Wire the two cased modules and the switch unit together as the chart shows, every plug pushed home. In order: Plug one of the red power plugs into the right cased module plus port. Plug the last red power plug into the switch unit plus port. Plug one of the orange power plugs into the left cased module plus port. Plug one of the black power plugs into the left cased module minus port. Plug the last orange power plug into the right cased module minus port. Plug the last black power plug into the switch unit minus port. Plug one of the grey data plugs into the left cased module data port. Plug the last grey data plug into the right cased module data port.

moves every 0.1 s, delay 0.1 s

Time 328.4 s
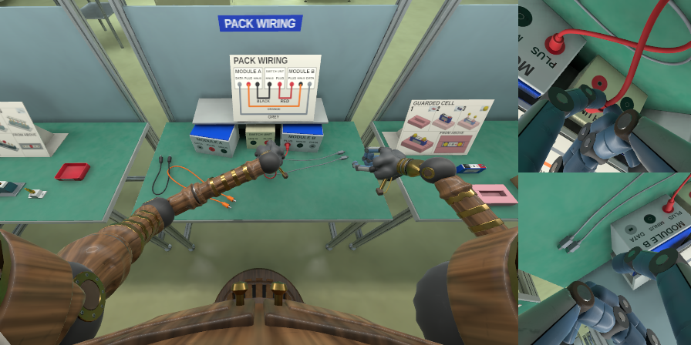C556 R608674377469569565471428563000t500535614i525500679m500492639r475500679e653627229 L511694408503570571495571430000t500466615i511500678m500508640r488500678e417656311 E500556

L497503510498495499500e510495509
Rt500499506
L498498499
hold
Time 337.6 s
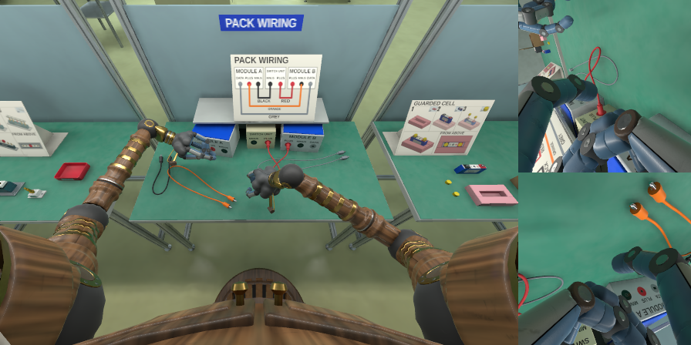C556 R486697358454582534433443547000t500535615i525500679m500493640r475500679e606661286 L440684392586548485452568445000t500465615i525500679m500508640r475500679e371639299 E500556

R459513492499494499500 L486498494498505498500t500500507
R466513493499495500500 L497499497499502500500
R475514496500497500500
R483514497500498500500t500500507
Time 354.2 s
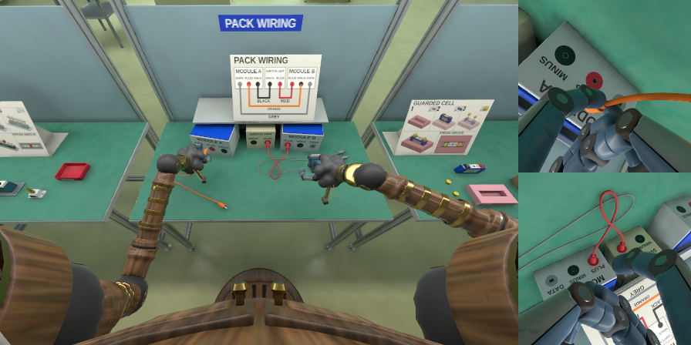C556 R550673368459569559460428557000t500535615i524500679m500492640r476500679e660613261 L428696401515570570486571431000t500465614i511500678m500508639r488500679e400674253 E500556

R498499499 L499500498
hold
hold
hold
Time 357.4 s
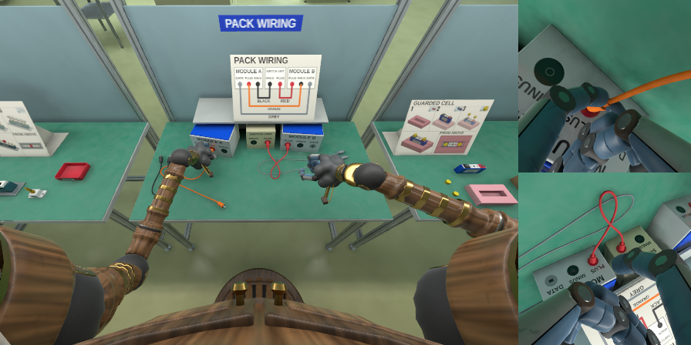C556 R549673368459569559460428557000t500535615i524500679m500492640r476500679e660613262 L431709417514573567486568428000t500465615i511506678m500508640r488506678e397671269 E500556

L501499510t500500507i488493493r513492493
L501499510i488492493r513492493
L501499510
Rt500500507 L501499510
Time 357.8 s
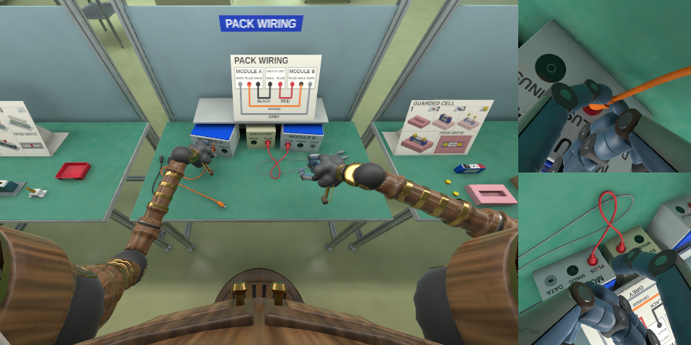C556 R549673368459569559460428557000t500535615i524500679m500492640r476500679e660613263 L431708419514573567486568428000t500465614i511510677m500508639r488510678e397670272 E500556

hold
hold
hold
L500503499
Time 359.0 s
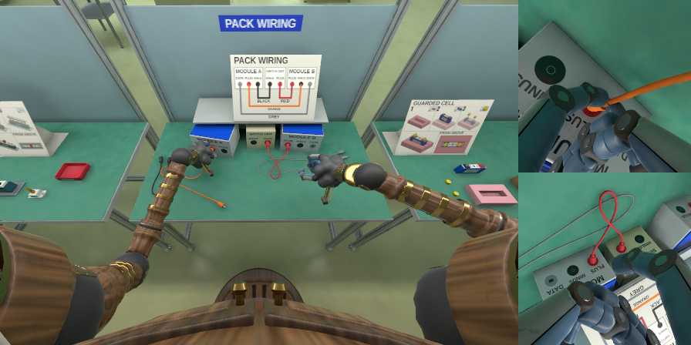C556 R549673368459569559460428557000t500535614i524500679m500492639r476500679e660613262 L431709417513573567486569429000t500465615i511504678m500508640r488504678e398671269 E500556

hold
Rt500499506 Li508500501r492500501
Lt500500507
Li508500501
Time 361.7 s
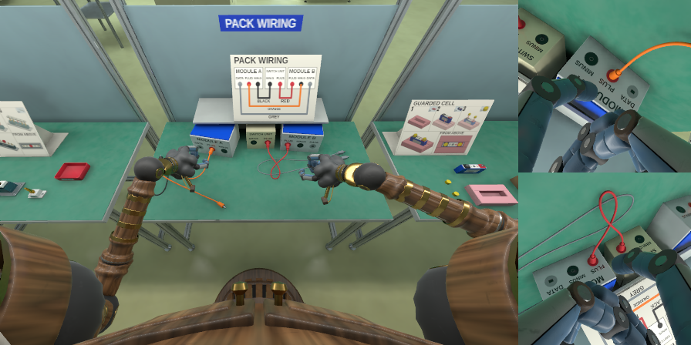C556 R549674368459569559460428557000t500535614i524500679m500492639r476500679e660613262 L431676380525570567474572435000t500465615i525500679m500508640r475500679e384668241 E500556

L499485469499505499500e456468482
Rt500499506m500492488 L499488475499503499500e462469487
L499493485500502499500t500500507e475479493
Le489491499
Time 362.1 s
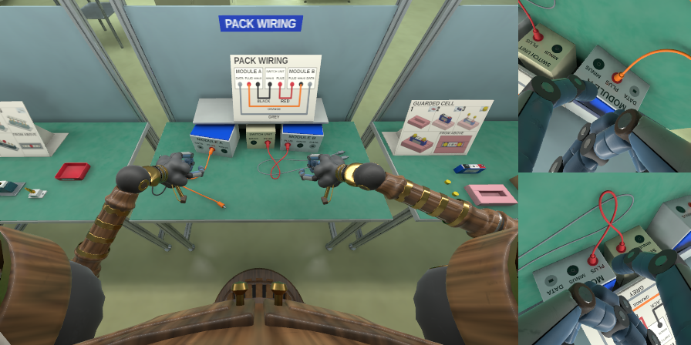C556 R549674368459569559460428557000t500535615i524500679m500493640r476500679e660614262 L431669367529569566471572437000t500465614i525500679m500508640r475500679e367655232 E500556

hold
Rt500499507
hold
Rm500492488 Lt500501506m500508488 B501504500
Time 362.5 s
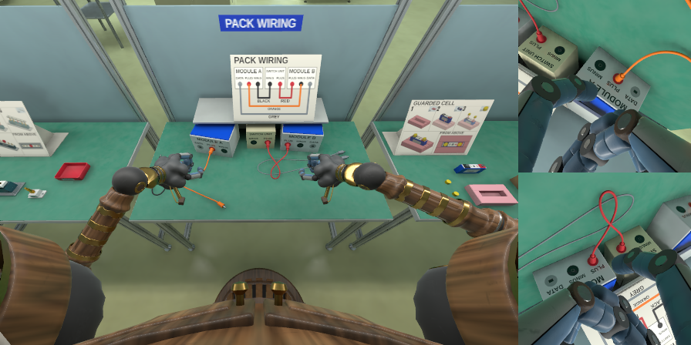C556 R549673368459569559460428557000t500535614i524500679m500492640r476500679e660613262 L430669366530569565471572437000t500465615i525500679m500507640r475500679e364652231 E500556

B503513500
Rm500492488 B506524499
Rt500499506 B508533499
Lt500501507 B510542500
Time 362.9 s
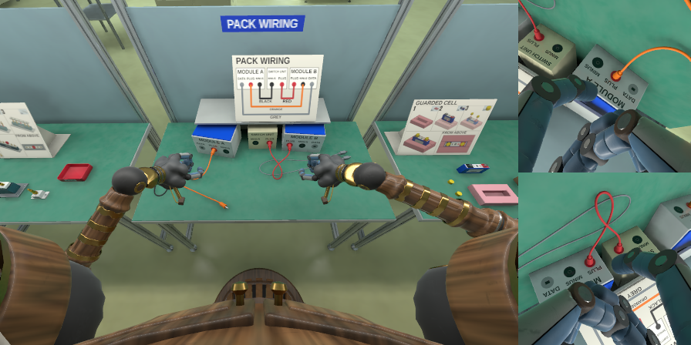C556 R548673368458569559460428557000t500535615i524500679m500492640r476500679e655614264 L429668366530569566471572437000t500465614i525500679m500508640r475500679e359652232 E500556

B512549501
Lm500508488 B513555500
Rt500500507 Lm500508488 B513559500
B514562500
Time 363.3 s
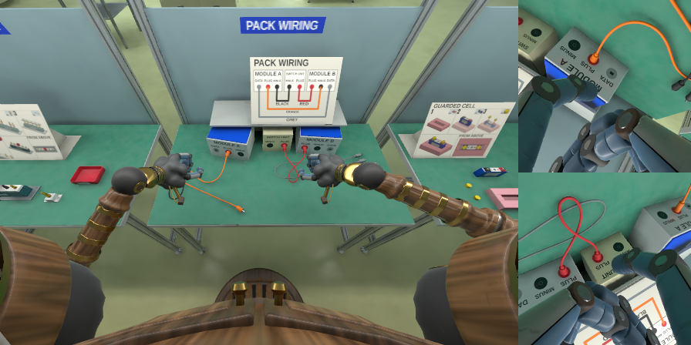C556 R549673368459569559460428557000t500535614i524500679m500492640r476500679e659614262 L430669366530569565471572437000t500465614i525500679m500508639r475500679e363652231 E500556

Lt500501506 B515563500
B515563500
B514560500
Rt500499506 B513556500
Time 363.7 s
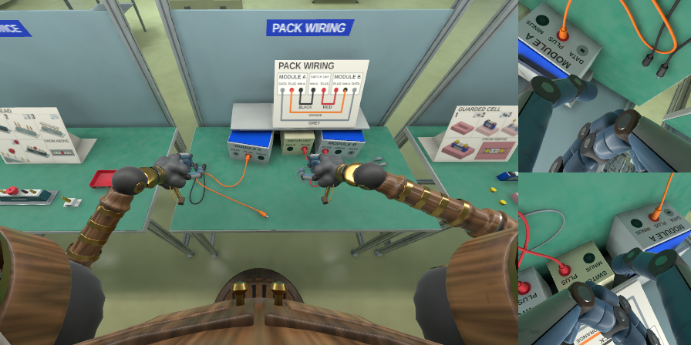C556 R550673368459569559460428557000t500535615i524500679m500493640r476500679e657613263 L431669366531569565471572437000t500465615i525500679m500508640r475500679e361652232 E500556

Lt500500507 B512551500
Lm500508487 B511544500
B509536500
Rt500499507 B506527500
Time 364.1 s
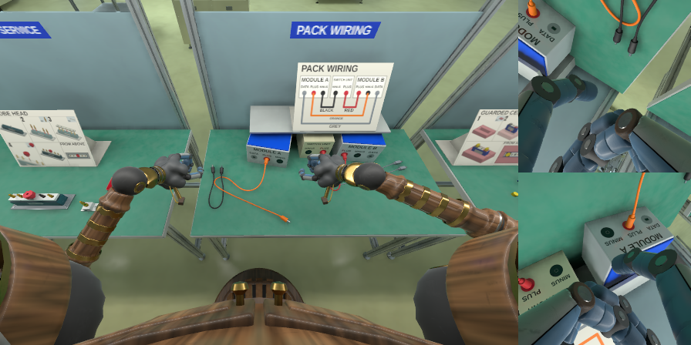C556 R550673368459569559460428557000t500535615i524500679m500492640r476500679e659613262 L431669365531569565471572437000t500465614i525500679m500508639r475500679e363652231 E500556

B504517500
L503498498500500501500t500501506 B502508500
Lm500508487
Rt500500507
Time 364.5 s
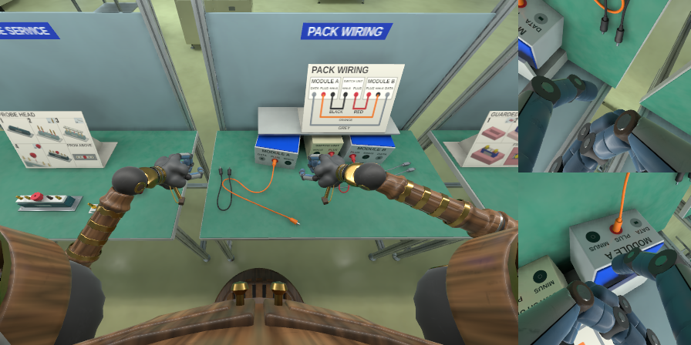C556 R550673368459569559460428557000t500535614i524500679m500492639r476500679e661613261 L431669365531569565471572437000t500465615i525500679m500507640r475500679e365652231 E500556

Rt500500506
Lt500501507
hold
hold
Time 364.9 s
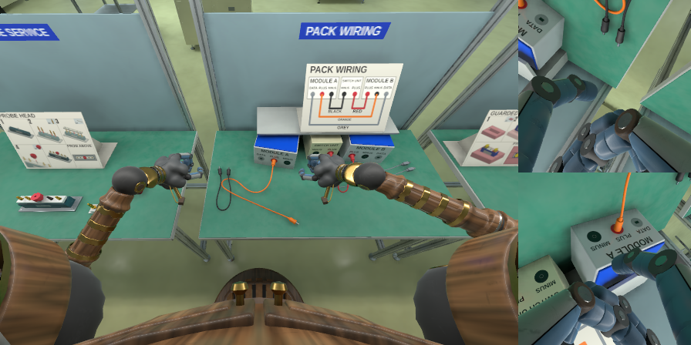C556 R549673368459569559460428557000t500535615i524500679m500492639r476500679e659613262 L430669366530569565471572437000t500465614i525500679m500508639r475500679e363652232 E500556

Rt500499507 Lm500508488
hold
Lt500501506
R499499499t500500507 L500500499500501500500
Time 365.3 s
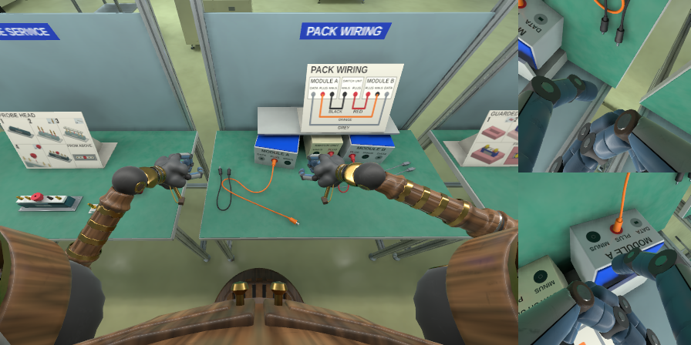C556 R549673368459569559460428557000t500535614i524500679m500492638r476500679e660613262 L431669366530569565471572437000t500465615i525500679m500508640r475500679e364652232 E500556

R489501499499500502500 L502502502500507501500e477480511
R477502499498500505500t500500506m500492488 L504505506501514503500e463465521
R466504499498501507500 L505507509501517504500t500500507e468467524
R459505498497501508500 L505506509501518503500
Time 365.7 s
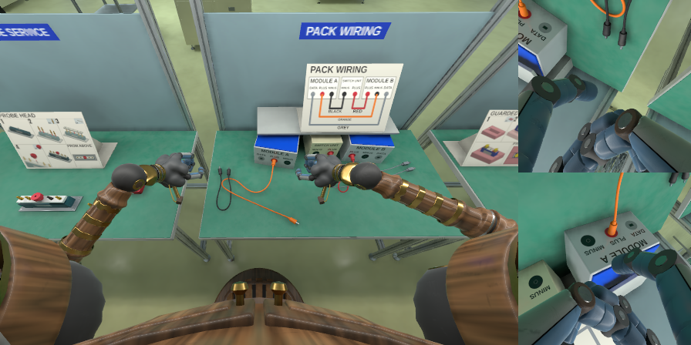C556 R544674368456569558463427558000t500535615i524500679m500492639r476500679e658617265 L432670367535570562462571441000t500465614i525500679m500508640r475500679e355644236 E500556

R455506498497501510500 L506506508501518503500
R453505498497501510500t500500507 L506506507501518504500
R452505497497501510500 L507506507501518504500
R452506497497501511500 L507506508501518503500t500501506
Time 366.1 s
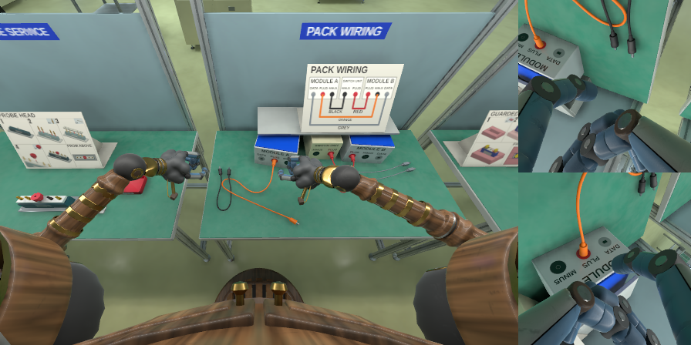C556 R522677367447564555476426562000t500535614i524500679m500492638r476500679e644636271 L436674371548572550441569457000t500465615i525500679m500507640r475500679e344630251 E500556

R453506498497501511500 L507506508501518503500
R453506498497501510500 L506506508501518504500
R453506498497501510500t500499506 L506506508501518504500e502494530
R452505497497501511500m500492488 L507506508501518504500t500500507e505499529
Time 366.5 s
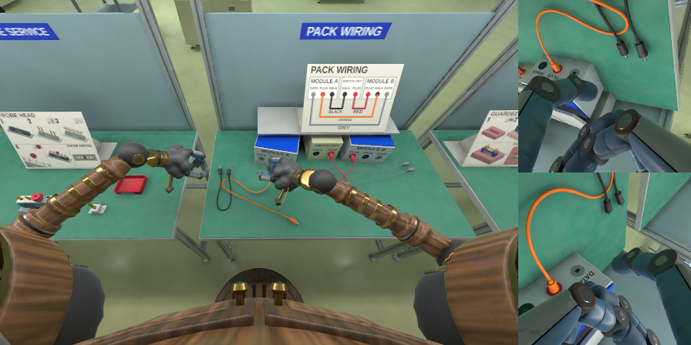C556 R503679367439559553487426566000t500535615i524500679m500492639r476500679e633648273 L438677374555574538429566473000t500465615i525500679m500508640r475500679e342623261 E500556

R454505497497502511500 L508507507501518504500e504493532
R457505498497501510500 L508507508501517504500
R461505498498501509500t500500507 L508506508501517504500t500501507
R467504499498501508500 L508506508500518504500
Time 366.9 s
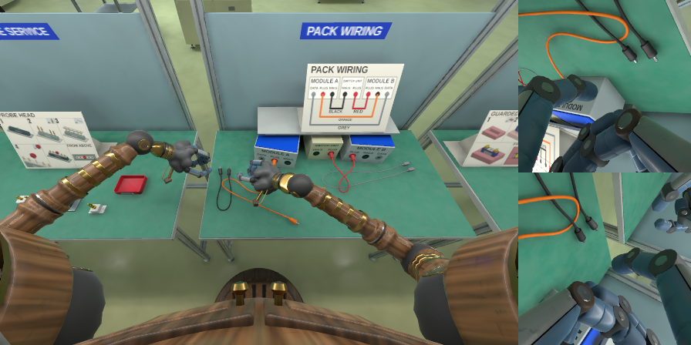C556 R479682366430550551501430571000t500535614i524500679m500492639r476500679e613663273 L442680378559578521421561498000t500465615i525500679m500508640r475500679e344620277 E500556

R472503498498501506500 L508506508500518504500t500501506
R478502498499501504500 L509507508501517504500
R488501498 L509507508501517504500
Rt500499506 L508507507501517504500e514491534
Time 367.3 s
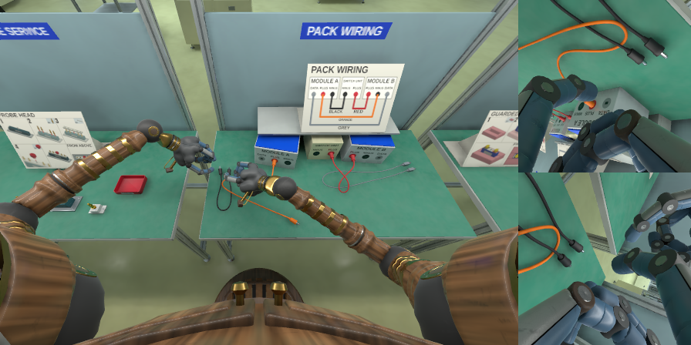C556 R468683365427547550507432573000t500535615i524500679m500492639r476500679e605668272 L445683381559581507420557518000t500465615i525500679m500508640r475500679e348618288 E500556

L508507507501517504500t500500507e515490534
L508507508501518504500
R501499499 L508507508501518504500
Rt500500507 L508507507501517505500t500501507
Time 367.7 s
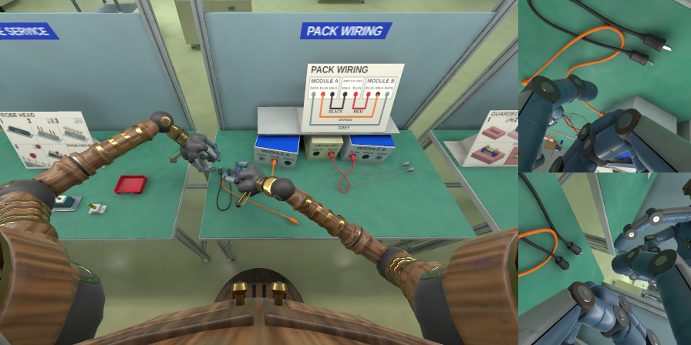C556 R467683365427546551507432573000t500535614i524500679m500492639r476500679e604668271 L448687384554584492425552540000t500465615i525500679m500508639r475500679e354614302 E500556

L508507507501517505500
L509507507501517504500t500501506e523491531
L509507507501517504500
L508508507501518505500
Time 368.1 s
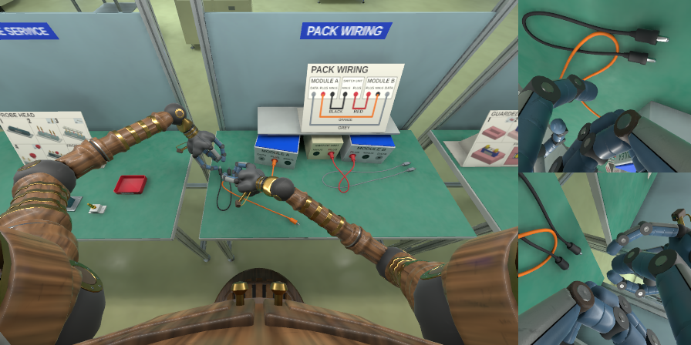C556 R467683365427546551507432573000t500535614i524500679m500492638r476500679e603668271 L451691387545587480435548560000t500465615i525500679m500507640r475500679e363611315 E500556

Rt500499506 L508508506501518505500
L508508506501517504500t500501507
L508508506501517504500e528492525
L508508506502518505500
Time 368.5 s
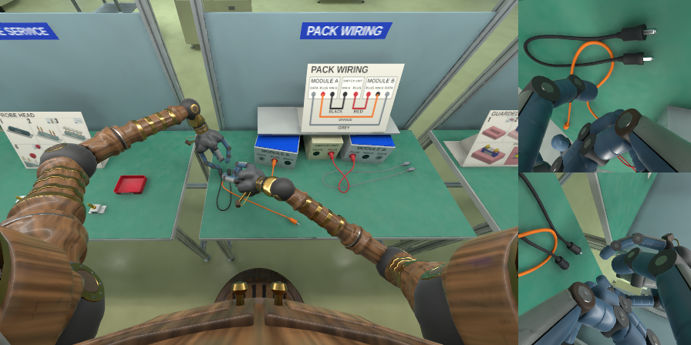C556 R467683365427546551507432573000t500535614i524500679m500492639r476500679e603668271 L453695390533589470452544576000t500465614i525500679m500508640r475500679e374609326 E500556

Rt500500507 L507508506502518505500
L507509505501517504500t500500507
L507510504501517504500t500500506
L506511504501518505500
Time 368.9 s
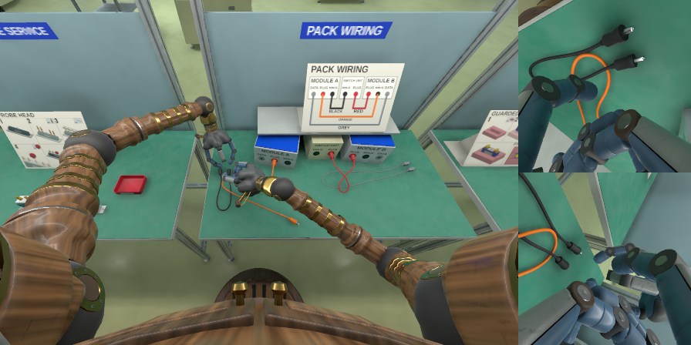C556 R467683365427546551507432573000t500535614i524500679m500492638r476500679e603668271 L456699393519591464472540587000t500465615i525500679m500508640r475500679e386606335 E500556

L506512504501516504500e531497515
Rt500499506 L505514503501514503500
L503510501501509503500t500501507
hold
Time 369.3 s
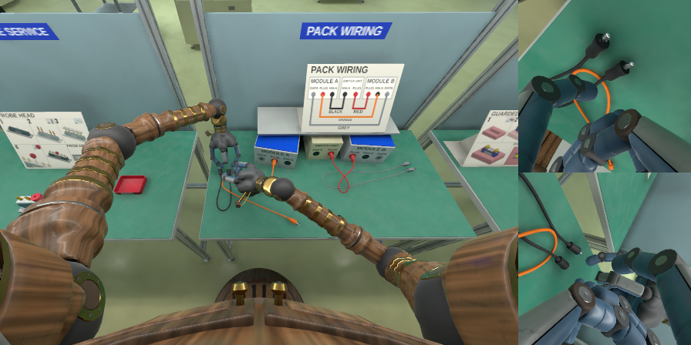C556 R467684365427546551507432573000t500535615i524500679m500492639r476500679e603668271 L458706395503592462494538592000t500465614i525500679m500508639r475500679e399606341 E500556

L500499499501500500500
Rt500500507
hold
Lt500500506m500508488
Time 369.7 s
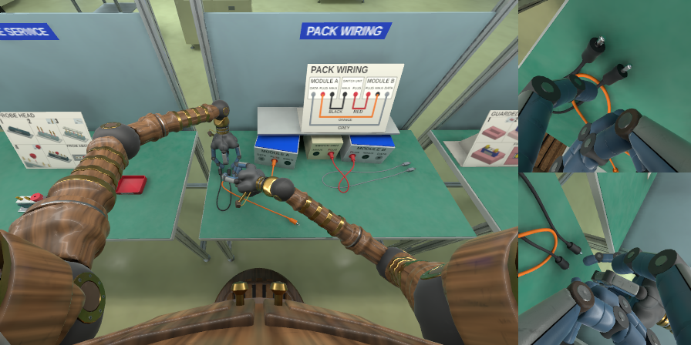C556 R467684365427546551507432573000t500535614i524500679m500492639r476500679e603668271 L458707395502593462494538592000t500466615i525500679m500508639r475500679e399606341 E500556

L500502504
L500509514501500500500
Rt500499506 L500516520501501500500
L500521518t500500507
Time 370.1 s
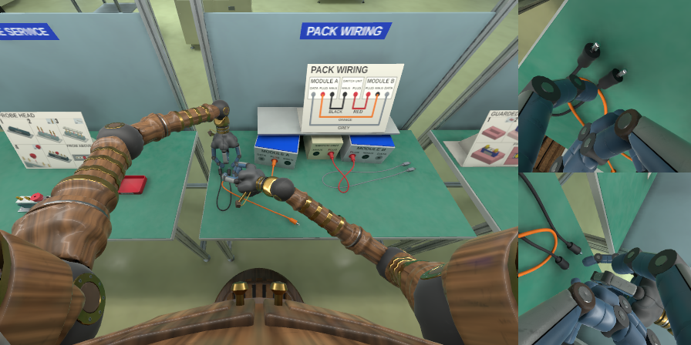C556 R467684365427546551507432573000t500535615i524500679m500492639r476500679e603668271 L458710400503593463494537593000t500465614i525500679m500508639r475500679e406608343 E500556

L500522512
L500520505
Rt500500507 L500514498
L500506492
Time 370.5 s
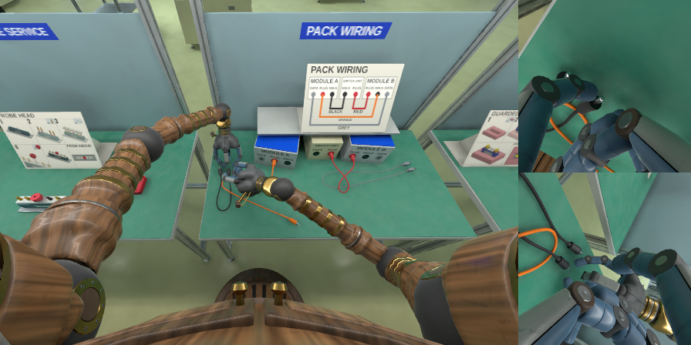C556 R467684365427546551507432573000t500535614i524500679m500492639r476500679e603668271 L457719404502593462495538592000t500465614i525500679m500508639r475500679e414613343 E500556

L500500490t500501506e492497499
L499499489m500508488e491498499
L500499489
Rt500499506 L501500488
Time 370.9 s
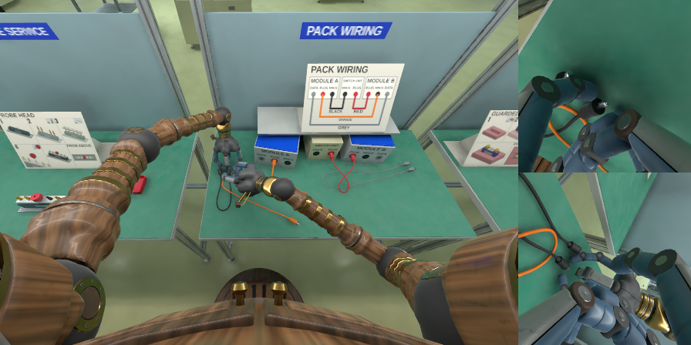C556 R467683365427546551507432573000t500535615i524500679m500492639r476500679e603668271 L457720401502593463495537593000t500465614i525500679m500508639r475500679e410612343 E500556

L500500488t500500507
L500500488
L500500491500500500500
Rt500500507 L501500495i500499501r500500501
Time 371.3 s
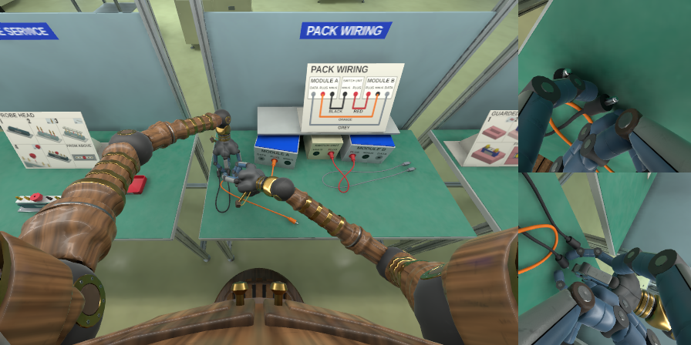C556 R467683365427546551507432573000t500535614i524500679m500492639r476500679e603668271 L457720397502593463495537593000t500465614i525500678m500508638r475500679e405613341 E500556

hold
Lt500501506i501499502r500500502
Lr499500502
Lr498500502
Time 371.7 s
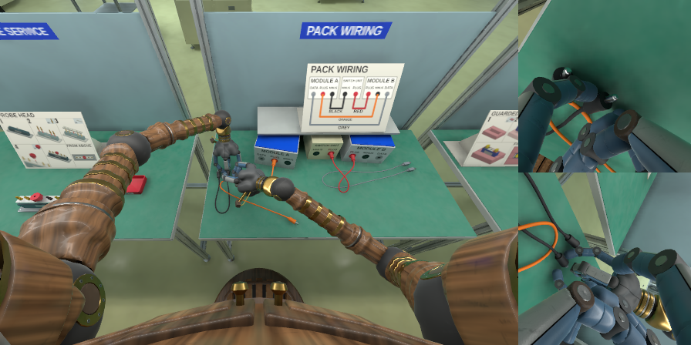C556 R467683365427546551507432573000t500535614i524500679m500492639r476500679e603668271 L458720396502593463495537593000t500465615i524499679m500508639r476500679e404613341 E500556

Rt500499506 L499500498
Lt500500507i491501499r509500499
Li492501499r509500499
Lr508501499
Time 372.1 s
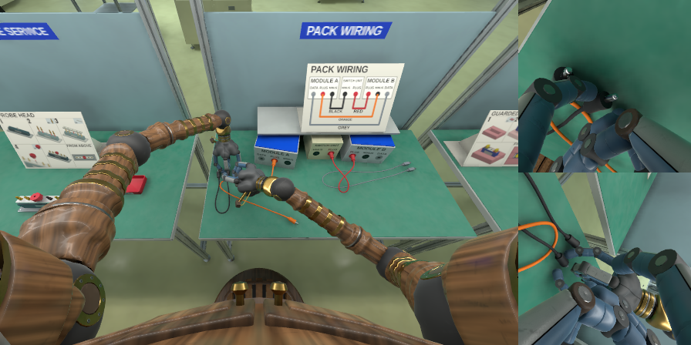C556 R467683365427546551507432573000t500535615i524500679m500492639r476500679e603668271 L458720396502593463495537593000t500465614i524499680m500508639r477500680e404613341 E500556

Rt500500507 Li500501501r500501501
Li502501502r498502502
Lt500501506r497502502
Li503501502
Li504501502r496502502
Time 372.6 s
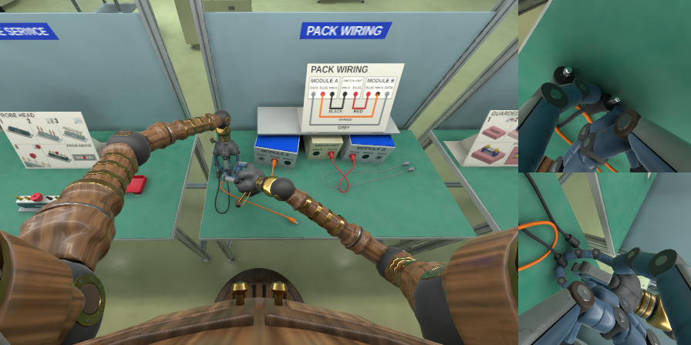C556 R467683365427546551507432573000t500535614i524500679m500492638r476500679e603668271 L458719396502593463495537593000t500465615i519499681m500508639r482500681e404613341 E500556

Rt500499506 Li505501502r495502502
Lt500500507i506501502r494502502
Li507501503r493502503
Li507501503r493502503
Rt500500507
hold
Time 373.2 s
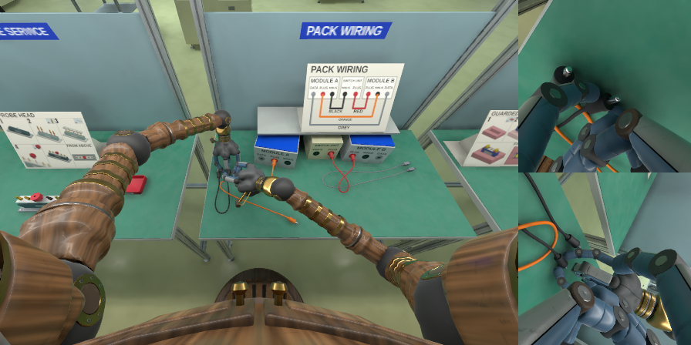C556 R467683365427546551507432573000t500535614i524500679m500492639r476500679e603668271 L458719396502593463495537593000t500465614i521499681m500508638r480500681e404612341 E500556

hold
L500501499
hold
Rt500499506
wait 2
Li484501493r516500492
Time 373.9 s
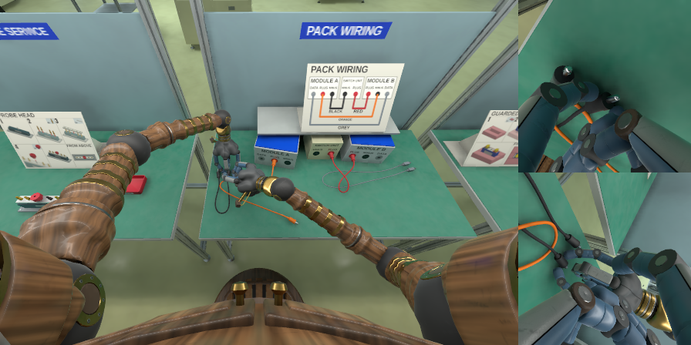C556 R467683365427546551507432573000t500535614i524500679m500492639r476500679e603668271 L458719396502593463495537593000t500465614i522499682m500508638r479500682e404612341 E500556

Rt500500507 Lr517500492
Li485501493r516500492
Lt500501506
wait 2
Rt500499506
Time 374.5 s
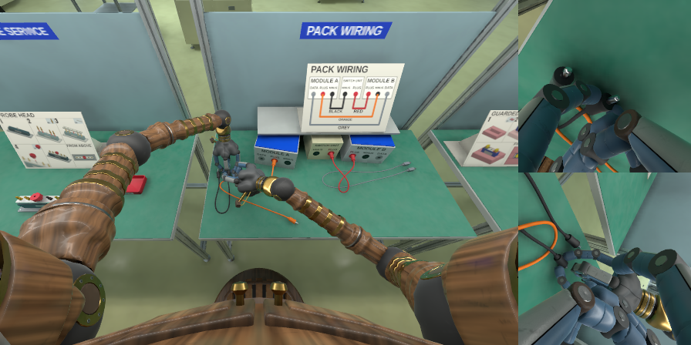C556 R467683365427546551507432573000t500535615i524500679m500492639r476500679e603668271 L458719396502593463495537593000t500465614i518499681m500508639r484500680e404613341 E500556

Lt500500507
Li489502494
hold
Rt500500507
hold
L500498499
L499488498501500498500
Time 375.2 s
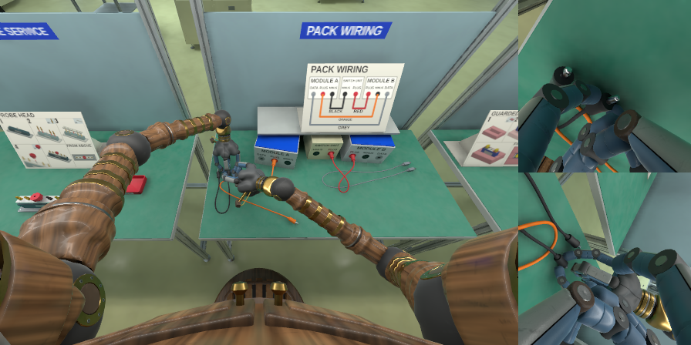C556 R467683365427546551507432573000t500535614i524500679m500492638r476500679e603668271 L458720396502593463495537593000t500465615i518499680m500508639r484500680e404613341 E500556

L498477498502499495500
Rt500499506 L496473497504497490500e466493488
L495474496506495485500e457498480
L493476495506494483500e455504473
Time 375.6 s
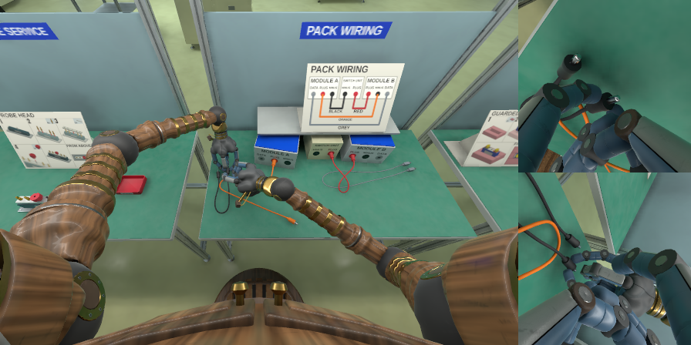C556 R467683365427546551507432573000t500535615i524500679m500492639r476500679e603668271 L457712395510594467496534594000t500465615i519500681m500508639r484501680e394610337 E500556

L493478494506494482500e459510470
Rt500500507 L492479494506495482500e462514466
L491480493506495482500e466517463
L490482491506495482500e470520461
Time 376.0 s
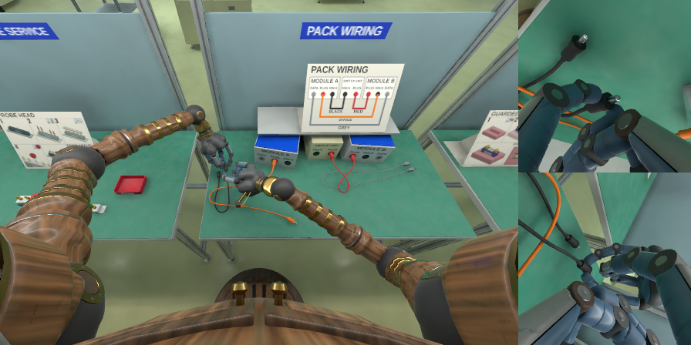C556 R467683365427546551507432573000t500535614i524500679m500492639r476500679e603668271 L455702394536591478496525597000t500465615i519500681m500508639r484501680e374613324 E500556

R499500500 L489484490506495483500e474522459
R493504503 L488485489506494483500e479525457
R487507508t500499506 L486487488506494482500e483527455
R484510510 L485491486506495482500
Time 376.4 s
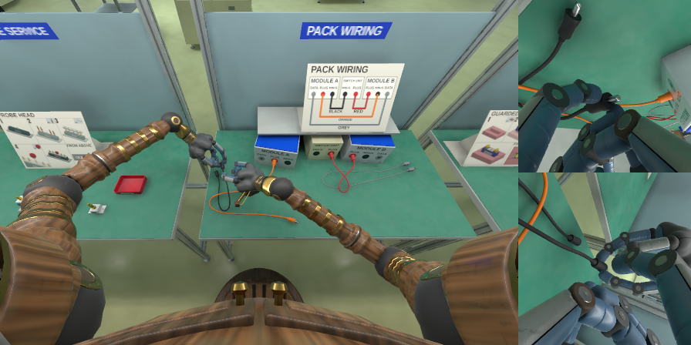C556 R464685367427546551507432573000t500535615i524500679m500492639r476500679e600669273 L450694390562578493492515599000t500465615i519500681m500508639r484501680e359625299 E500556

R484511510 L484495486506495483500
R487508509 L485500487505496486500
R490506507t500500507 L488505488504497489500
R495503503 L494505492502498494500
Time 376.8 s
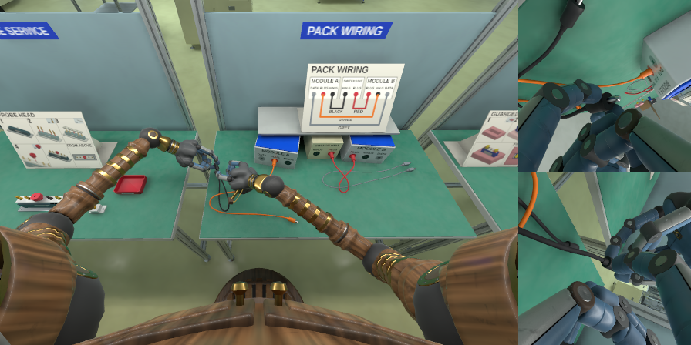C556 R459689371427546550507432573000t500535614i524500679m500492639r476500679e594671275 L444692385577563503489509599000t500465614i519501681m500508638r484501680e358635284 E500556

hold
L501500499500500500500
R501499499500501500500
Rt500499506
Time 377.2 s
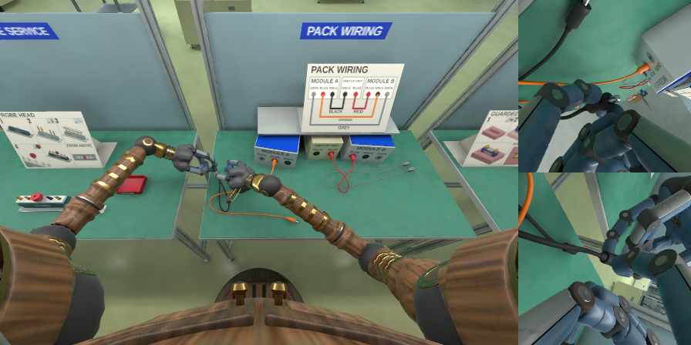C556 R457690372427546551507432573000t500535615i524500679m500492639r476500679e592671276 L443693384581559506487508599000t500465615i519501681m500508639r484501680e359639279 E500556

hold
hold
hold
R502499499t500500507
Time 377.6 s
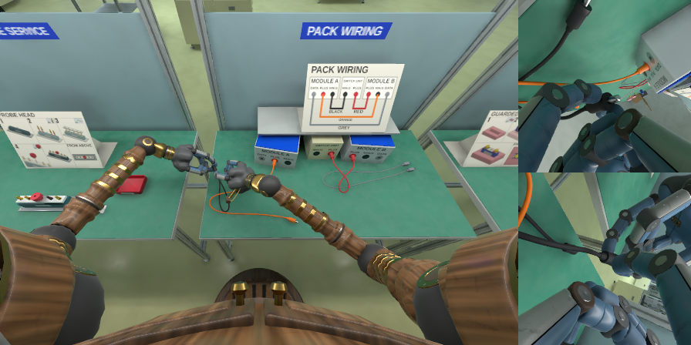C556 R457690372428546551508432573000t500535614i524500679m500492639r476500679e591672275 L442693384581559506487508599000t500465614i519501681m500508638r484501680e359639279 E500556

hold
hold
hold
hold
Rt500499506
